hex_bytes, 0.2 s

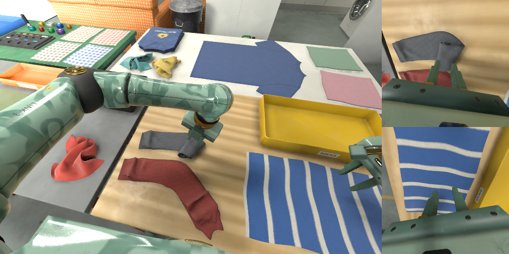R 421 424 157, 0 100 0, -14 0 99, 33. L 12 470 315, -21 97 12, 86 24 -44, 26. Base. Head 10 52. Camera 1406, 0 79 62, 100 0 0

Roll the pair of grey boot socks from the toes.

800800800800800800B3380A8508498AA81C844A2D800800800800800
